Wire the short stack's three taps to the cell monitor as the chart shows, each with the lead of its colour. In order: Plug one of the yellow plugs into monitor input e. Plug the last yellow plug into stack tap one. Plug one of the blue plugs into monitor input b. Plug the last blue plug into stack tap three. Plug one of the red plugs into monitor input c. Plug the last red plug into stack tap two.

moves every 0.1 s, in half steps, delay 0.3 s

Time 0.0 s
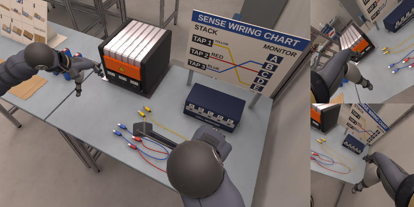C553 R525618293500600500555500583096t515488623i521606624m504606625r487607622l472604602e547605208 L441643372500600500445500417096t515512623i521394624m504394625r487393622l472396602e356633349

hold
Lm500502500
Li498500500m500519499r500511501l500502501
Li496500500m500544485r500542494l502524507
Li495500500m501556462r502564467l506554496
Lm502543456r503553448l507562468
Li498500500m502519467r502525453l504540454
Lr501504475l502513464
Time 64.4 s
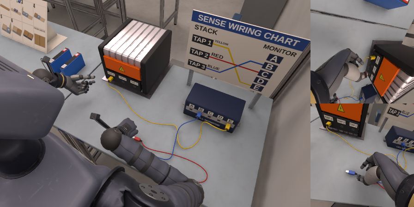C553 R464699353470593519562504579011t515528624i515565626m506543574r490540566l479539560e530680286 L426680412590515541524404483013t515473625i515433625m506457574r490460566l479461560e344672326

hold
R495504503500492500500
R487508510500484500500
R483520515500486500500
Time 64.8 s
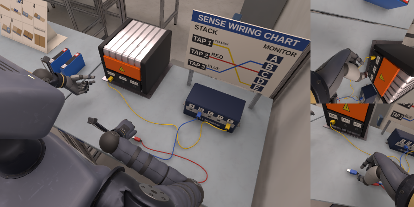C553 R463702354473594520559500581011t515528624i515565626m506543574r490540566l479539560e530680286 L426680412590515541524404483013t515473625i515433625m506457574r490460566l479461560e344672326

R481532514500490500500
R485532509
R493526504t500505500i501495500e500500500
R497514499t500506500
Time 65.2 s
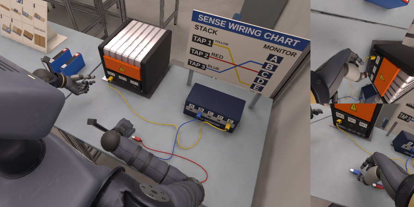C553 R460706356471594517551500586011t515528624i515565626m506543574r490540566l479539560e530680287 L426680412590515541524404483013t515473625i515433625m506457574r490460566l479461560e344672326

R500504500t500502500i500498500
Rt500506498i500494498m500500499r500500499l500500499
R500500500500496500500t500500499i500499500m500500501l500499500
R500496500500486500500t500504499i500495499m500500499l500500499
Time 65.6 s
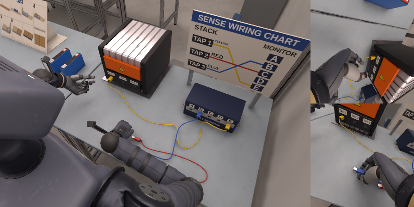C553 R459710357471594517550500587005t515533625i516561626m506543574r490540566l479539560e529680287 L426680412590515541524404483013t515473625i515433625m506457574r490460566l479461560e344672326

R501494502498476501500t501508498i501492498m500500497r500500498l500501498
R502490503499462503500t501511497i502489496r500500497l501500497
R502490503501452502500m500500497r500500497l501501497
R502490503500442500500m500500497r500500497e562448520
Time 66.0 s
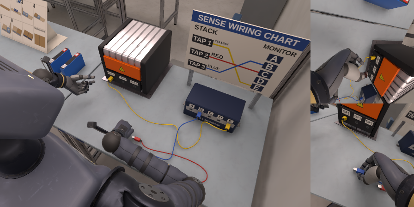C553 R458710357470594515543500590003t515533624i516560625m506543574r490540565l479539559e531679287 L426680412590515541524404483013t515473625i515433625m506457574r490460566l479461560e344672326

R500492504500434500500m500500497r500500497l501501498e562436532
R499496506500430500500i501491497m500500497r500500497l500500498e556430538
R499498506498430501500m500500497r500500497l500500498
R500498504498430501500
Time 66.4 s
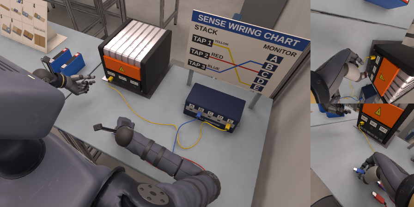C553 R458708357466594504512500599002t515534624i516558625m506544570r490540562l479540556e542671289 L426680412590515541524404483013t515473625i515433625m506457574r490460566l479461560e344672326

R500498504499430503500t501510497m500500497r500501498l500501498
R499498506499430503500
R497498507500430500500
R497500507500432500500m500501498r499501498l500501499
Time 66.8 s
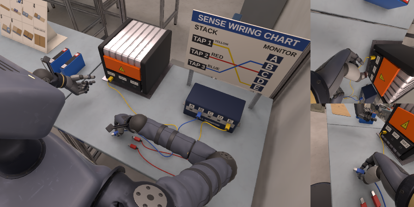C553 R458708357470594484454501589002t515534624i516559625m507544566r491540559l479540553e551656299 L426680412590515541524404483013t515473625i515433625m506457574r490460566l479461560e344672326

R496500505500432500500
R494500501500430500500
R496502500499434503500r500502499l500500499
R496506500499442503500
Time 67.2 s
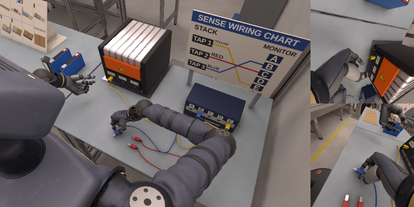C553 R458708358482594471416501554002t515534624i516559625m507544564r490541557l478541552e550643312 L426680412590515541524404483013t515473625i515433625m506457574r490460566l479461560e344672326

R496510500500452500500
R497510499500464500500
R499508498500474500500
R500504500
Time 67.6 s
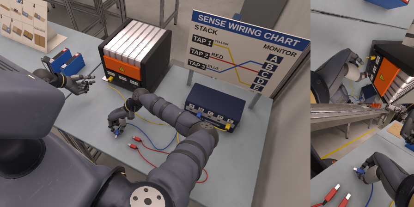C553 R458709358496594466401499511003t515534624i516559625m507545563r490543556l478542551e539646320 L426680412590515541524404483013t515473625i515433625m506457574r490460566l479461560e344672326

R500502500502496499500
hold
hold
Rt501508498i501493498 L504500495503512505500
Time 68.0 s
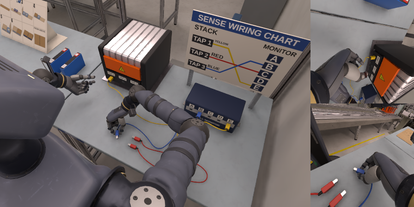C553 R457710358501594466400499495003t515534624i516559625m507545563r490543556l478542551e532646323 L426680412590515541524404483013t515473625i515433625m506457574r490460566l479461560e344672326

Rt500503499i500498499 L508500490507524512500
Rt500499500i500501500 L510500486513536518500
Rt500498500i500502500 L514500482517546520500
Rt500496500i500503500 L520500478523552521500
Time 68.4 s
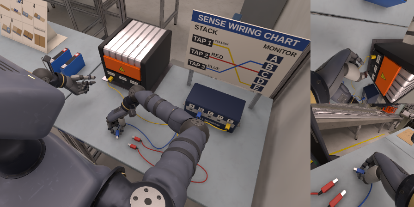C553 R457710358502594466400500494003t515534624i516559625m507545563r490543556l478542551e532646323 L426680411592517536525405480013t515473625i515433625m506457574r490460566l479461560e343671327

R500496500t500496500i500504500 L522500475527558521500
R500476500m500500501 L524500474530562519500
R503452501499502498500t500497500i499503500m500499505r500499502l500499501e515474505 L525498473532562518500
R518434506499508498500i499502500m500499504r500498506l501498505e532460502 L527500471533562515500
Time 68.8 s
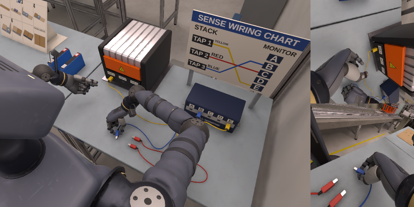C553 R457710358502594466400500495007t515531624i516562625m507545563r490543556l478542551e532646323 L430681405596529505528414457013t515473625i515433625m506457574r490460566l479461560e338665333

R535426511499520498500m500499507r500498505l500498504e547456492 L529502470535562511500
R565438518495536496500t500499500i500501500r500497505l501499506e565460472 L530502469535562507500
R591458526494550494500m500500505r500498503e574466456 L532502468533562503500
R603466530494556494500r500499503l501500504 L534504467532564499500
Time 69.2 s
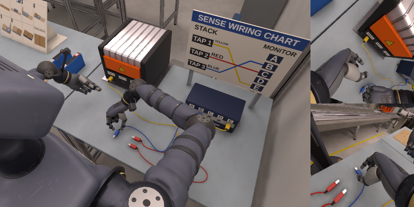C553 R460699359501594466400501499012t515528624i515566625m507544567r490541559l478540553e536641324 L435681398585543470510432428013t515473625i515433625m506457574r490460566l479461560e336658341

R604466532494558494500m500500502l500500502 L536508466531566497500
R602466531491558494500m499500502r500500502 L534510464529566494500
R602466531491558494500r500501501 L536510463527566490500
R601466529492556495500r500501501e545464451 L538512462524566490500
